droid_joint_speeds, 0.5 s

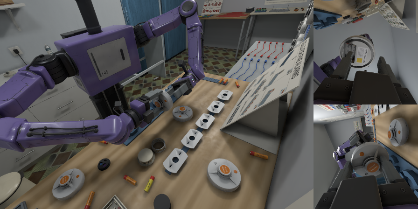R joints 85 57 75 112 13 -43 -9, 439 -18 149, -5 99 -11, 2 -11 -99, 72. L joints 118 41 29 111 73 -61 14, 455 38 146, 5 -100 -1, 86 4 51, 65. Torso joints 730. Base. Camera 770 -317 485, -59 51 -62, 72 68 -13

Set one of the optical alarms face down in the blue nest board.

[0.00, 0.00, 0.00, 0.00, 0.00, 0.00, 0.00, 0.36, -0.04, -0.04, 0.07, 0.02, 0.06, 0.08, -0.08, 0.31, 0.000, 0.000, 0.000, 0.000]
